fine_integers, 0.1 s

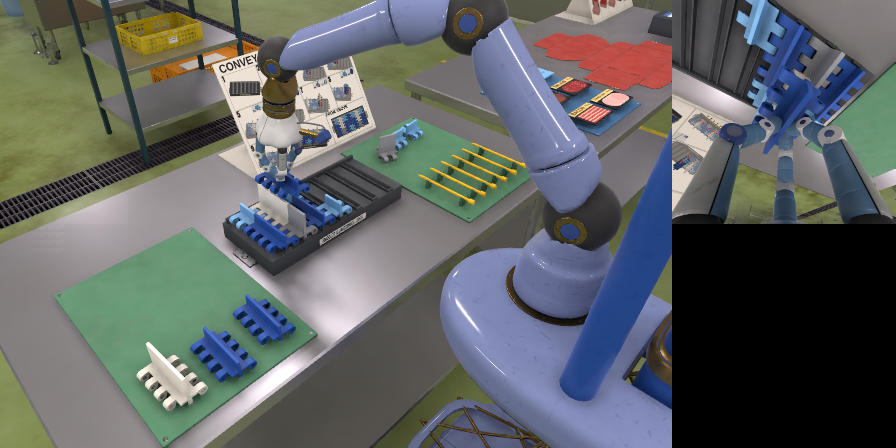R 590 179 145, 14 -3 -99, 1 100 -2, 1, tips 0 -11 146, 5 5 144, -5 5 145. Base. Camera -137 717 725, 56 -54 -62, -69 -72 0
58999,17852,14531,155,29994,-381,106,0,-1082,14595,547,522,14436,-495,526,14473,0,0,0

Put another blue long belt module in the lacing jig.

59961,13543,14551,160,29979,-522,1650,0,1011,13321,-1628,-968,12647,1760,-979,12593,-1,-24,1
